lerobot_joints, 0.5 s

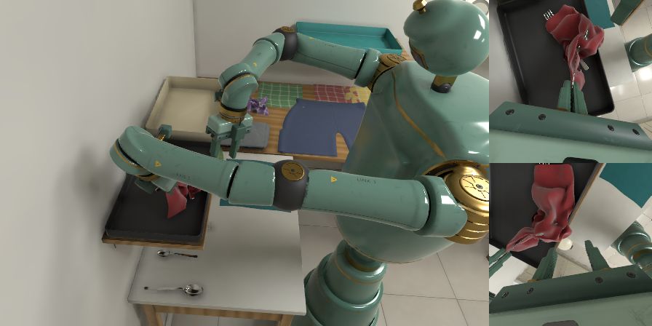R joints 99 19 -91 90 -118 98 90, 481 -24 432, 14 13 -98, -73 -65 -20, 54. L joints 92 2 -79 18 143 -112 -66, 609 87 423, -9 -43 -90, -88 46 -13, 3. Torso joints 504. Base. Camera 428 645 1028, 0 -74 -68, -100 -4 5
{"right_j1.pos": 99.1, "right_j2.pos": 18.9, "right_j3.pos": -90.8, "right_j4.pos": 90.5, "right_j5.pos": -118.2, "right_j6.pos": 98.1, "right_j7.pos": 90.3, "right_grip.pos": 49, "left_j1.pos": 92.3, "left_j2.pos": 2.2, "left_j3.pos": -79.4, "left_j4.pos": 17.9, "left_j5.pos": 143.0, "left_j6.pos": -112.5, "left_j7.pos": -65.8, "left_grip.pos": 3, "t1.pos": 504.3, "forward.pos": 0.0, "left.pos": 0.0, "turn_left.pos": 0.0}

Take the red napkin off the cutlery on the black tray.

{"right_j1.pos": 99.8, "right_j2.pos": 17.1, "right_j3.pos": -94.3, "right_j4.pos": 89.6, "right_j5.pos": -118.0, "right_j6.pos": 95.6, "right_j7.pos": 74.4, "right_grip.pos": 49, "left_j1.pos": 92.3, "left_j2.pos": 2.2, "left_j3.pos": -79.4, "left_j4.pos": 17.8, "left_j5.pos": 143.1, "left_j6.pos": -112.5, "left_j7.pos": -65.9, "left_grip.pos": 5, "t1.pos": 504.4, "forward.pos": 0.1, "left.pos": 0.0, "turn_left.pos": 0.0}
